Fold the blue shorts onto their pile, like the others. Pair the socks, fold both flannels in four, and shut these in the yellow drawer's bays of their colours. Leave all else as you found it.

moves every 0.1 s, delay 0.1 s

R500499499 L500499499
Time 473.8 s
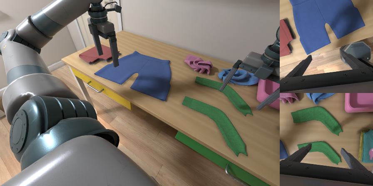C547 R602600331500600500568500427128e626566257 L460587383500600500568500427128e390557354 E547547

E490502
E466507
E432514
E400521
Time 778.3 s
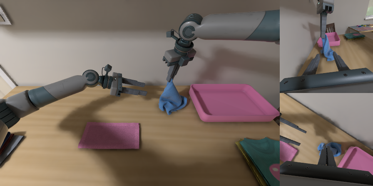C542 R538595378491597524592500538003e615522317 L503606371594534509510500401058e375587312 E500542

R500481494510509503500 L474489490500503502500
R500481494511510503500 L475489491
R500482493512511503500 L477488491500502501500
R500483492512511503500 L477489491500502501500
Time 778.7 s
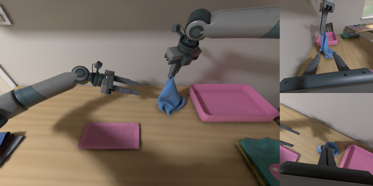C542 R538589376491592538596499526003e620518312 L495602368593535507508500400058e369585307 E500542

R500483491512510503500 L478489491500502501500e488492491
R500483490512510502500 L478491492500502501500
R500483490512510502500e501487493 L480492492500502501500
R500485490511510502500 L482493493500502501500
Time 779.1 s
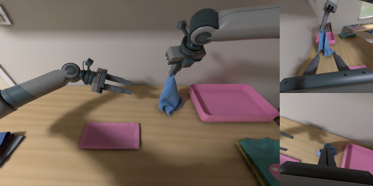C542 R538583373494585552599498514003e621514309 L487599365593536505506500400058e364582303 E500542

R500486491510509502500 L484494493500502501500
R500489492508507502500 L488495495
R500491494506505501500 L492496497500501501500
L496498498
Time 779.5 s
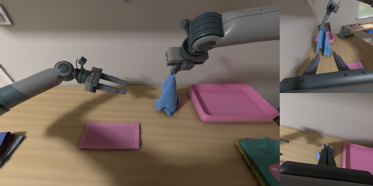C542 R538580371497580560600499506003e621511308 L483598364593537504504500400058e361581301 E500542

hold
hold
L500499499
hold
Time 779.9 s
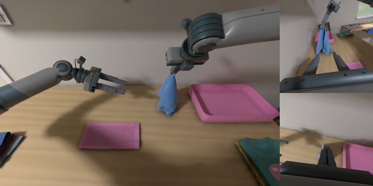C542 R538580371497579561600499505003e621511308 L482598364593538504504500400058e361581301 E500542

hold
B496500500
B483500500
B467500500
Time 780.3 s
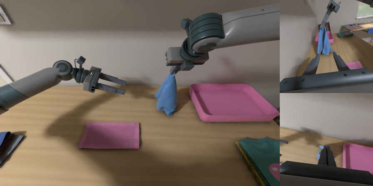C543 R538581370497580560600499505003e621511306 L482599363593538503504499400058e361581299 E500542

B455500500
B451500500
B455500500
B466500500
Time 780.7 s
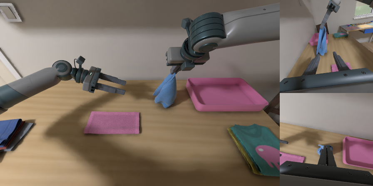C542 R538579371497579561600499506003e621511309 L482597364593538504504500400058e361581302 E500542

B483500500
hold
hold
hold
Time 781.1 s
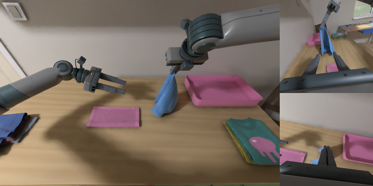C542 R538581371497580560600499505003e621511307 L482599364593538503504499400058e361581300 E500542

hold
hold
hold
hold
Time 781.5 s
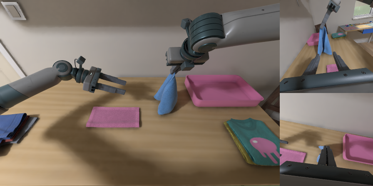C542 R538580371497579561600499505003e621511308 L482598364593538504504500400058e361581301 E500542

hold
hold
hold
hold
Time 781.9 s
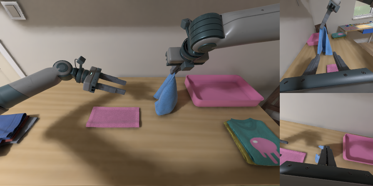C542 R538580371497579561600499505003e621511308 L482598364593538504504500400058e361581301 E500542

hold
hold
hold
hold
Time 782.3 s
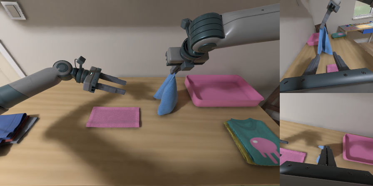C542 R538580371497579561600499505003e621511308 L482598364593538504504500400058e361581301 E500542

R500494497502503500500
R500488496504505500500
R500480493506508499500
R500475491507511499500
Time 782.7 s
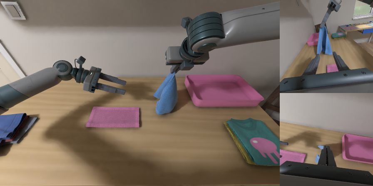C542 R538577370500577564600499500003e619509308 L482598364593538504504500400058e361581301 E500542

R500472490508512498500
R499472490509513498500
R499471490509513498500e475475500
R500472490509513499500e474475499
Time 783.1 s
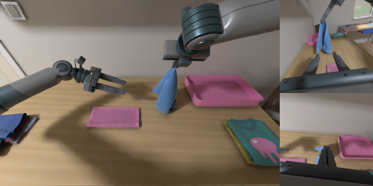C542 R537567367512570571599498485003e612501308 L482598364593538504504500400058e361581301 E500542

R500472489509513499500
R501472488509513499500
R500474489508512498500
R500477491507510499500
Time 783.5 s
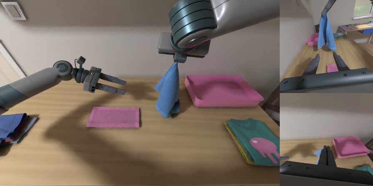C542 R537558363524562575595499470003e603493307 L482598364593538504504500400058e361581301 E500542

R500482493505508499500
R501487495504506499500
R502492496
hold
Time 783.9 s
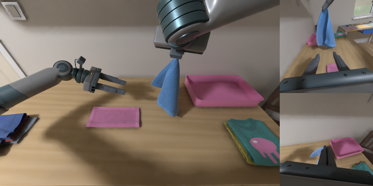C542 R537553361531558576593500463003e598489306 L482598364593538504504500400058e361581301 E500542

hold
hold
hold
hold
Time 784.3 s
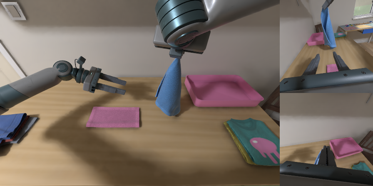C542 R537552361531557576593500462003e598489306 L482598364593538504504500400058e361581301 E500542

hold
hold
hold
hold
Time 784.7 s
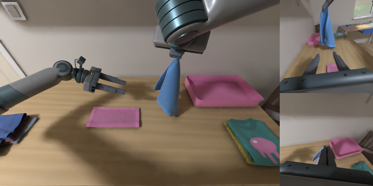C542 R537552361531558576593500462003e598489306 L482598364593538504504500400058e361581301 E500542

hold
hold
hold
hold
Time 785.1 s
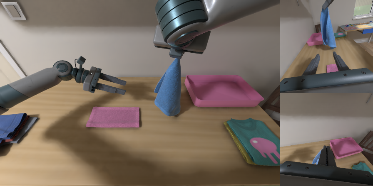C542 R537552361531558576593500463003e598489306 L482598364593538504504500400058e361581301 E500542

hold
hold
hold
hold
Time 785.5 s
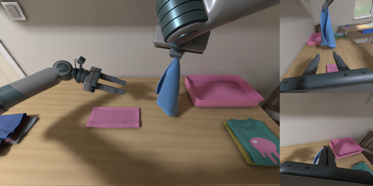C542 R537552361531558576593500462003e598489306 L482598364593538504504500400058e361581301 E500542

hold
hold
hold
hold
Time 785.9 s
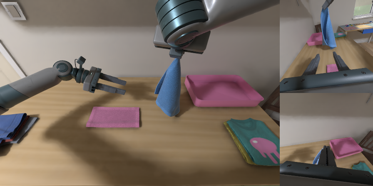C542 R537552361531558576593500462003e598489306 L482598364593538504504500400058e361581301 E500542

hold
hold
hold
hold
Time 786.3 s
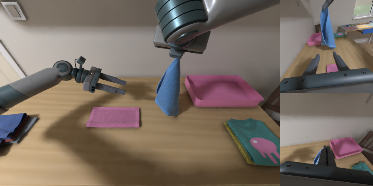C542 R537552361531558576593500462003e598489306 L482598364593538504504500400058e361581301 E500542

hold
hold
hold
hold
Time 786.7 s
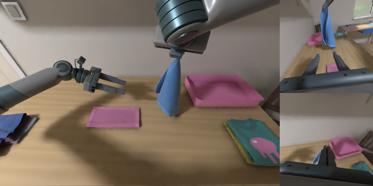C542 R537552361531558576593500462003e598489306 L482598364593538504504500400058e361581301 E500542

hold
L502499494500496501503
L504500489499491502496
L507500482499485503500
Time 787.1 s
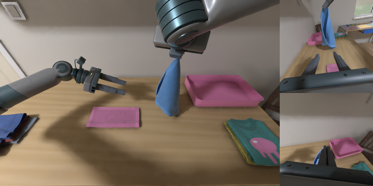C542 R537553361531558576593500462003e598489306 L483599363592539508508499400055e359580299 E500542

L509500479499482504496
R501499499 L509499479499482503500
L509498481499484502500
L509499483499486502500
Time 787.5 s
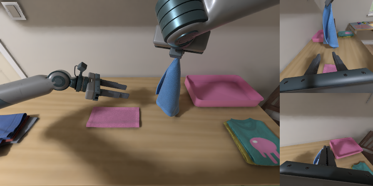C542 R537552361531557576593500462003e598489306 L485599356587542526530499405051e354570295 E500542

L510499485499486503500
L511500486499485503500e507515506
L512499488499483503495e513528511
L514499490499481503500
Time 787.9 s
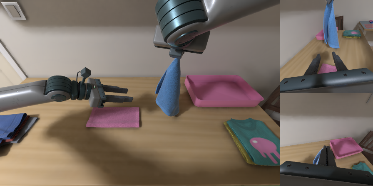C542 R537553361531558576593500463003e598489306 L489599351579546540546499411047e356573297 E500542

L516498493499479503500
L517498495499479502500
L513498498499484502500
L508498499500490501500
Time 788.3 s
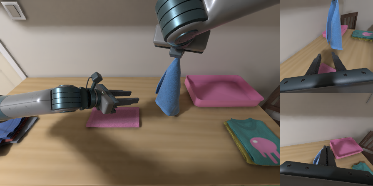C542 R537552361531558576593500462003e598489306 L494599349565549558567500426046e367582307 E500542

L503498500500496501503
L500499499500499500500
L500499498500500500496
hold
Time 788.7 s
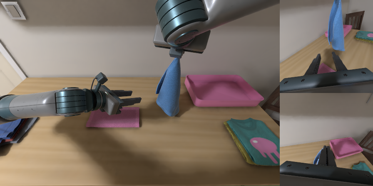C542 R537552361531558576593500463003e598489306 L495599349564549559568500427044e369583309 E500542

hold
L501500499
hold
hold
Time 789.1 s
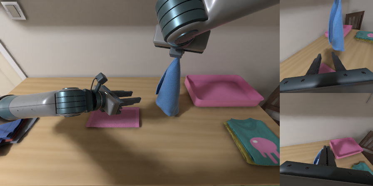C542 R537552361531558576593500463003e598489306 L495599349563549559568500427044e369583309 E500542

hold
hold
hold
L501499499
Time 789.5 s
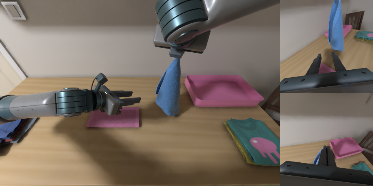C542 R537552361531558576593500462003e598489306 L495599349563550559568500427044e369583309 E500542

hold
hold
L501499499
hold
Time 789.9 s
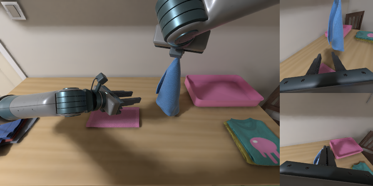C542 R537552361531558576593500462003e598489306 L495599349563550559568500427044e370583309 E500542

hold
L501499500500500500492
L505499502
L509499504
L514499507
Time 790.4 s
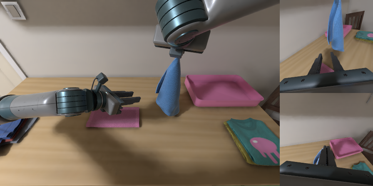C542 R537552361531558576593500462003e598489306 L496599350564549559568500427036e371584310 E500542

L517499510
L520500511
L520500511500499500500
L519501511
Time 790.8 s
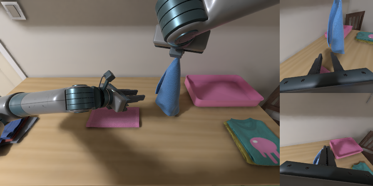C542 R537552361531558576593500462003e598489306 L502599353564550559568500427036e378585315 E500542

L518500512
L517501513
L517501513e518499511
L517502512
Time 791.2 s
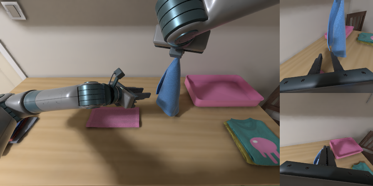C542 R537552361531558576593500462003e598489306 L508600358563550560569500427036e384586320 E500542

L517503512500499501503
L517505512
L516506512
L514508513500500500495
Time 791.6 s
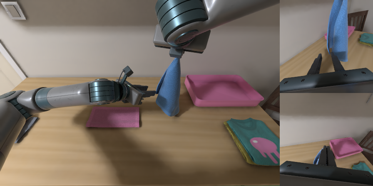C542 R537552361531558576593500462003e598488306 L514601363562550560569500428039e391586323 E500542

L514510512500500500494
L514511512
L515510511
L513509510
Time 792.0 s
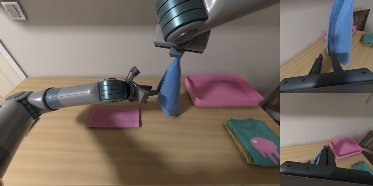C542 R537552361531558576593500462003e598488306 L519605368562551560569500428033e395589325 E500542

L512508509
L509506507
L507504504501500499503
L504502502501500499503
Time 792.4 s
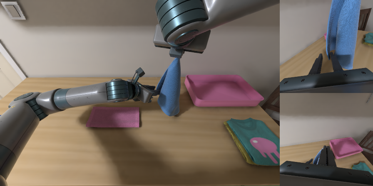C542 R537552361531558576593500462003e597488306 L524608371562550560569500428036e399591325 E500542

L501501500500500500496
hold
hold
hold
